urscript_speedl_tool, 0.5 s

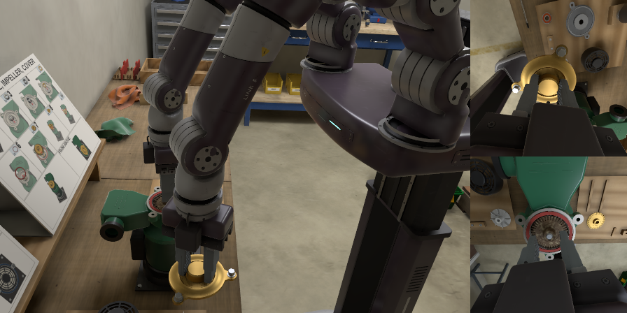R -115 503 703, 1 100 -1, -22 1 97, 36. L -31 475 454, 1 100 1, -95 0 31, 33. Base. Camera 732, 3 50 86, 100 -6 0

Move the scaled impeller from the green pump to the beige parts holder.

speedl(in_tool([0.000, 0.002, 0.037, -0.01, 0.00, 0.00]), a=5) # right
rq_move(157) # right
speedl(in_tool([0.000, 0.000, 0.000, 0.00, 0.00, 0.00]), a=5) # left
rq_move(193) # left
set_base([0.000, 0.000, 0.000])
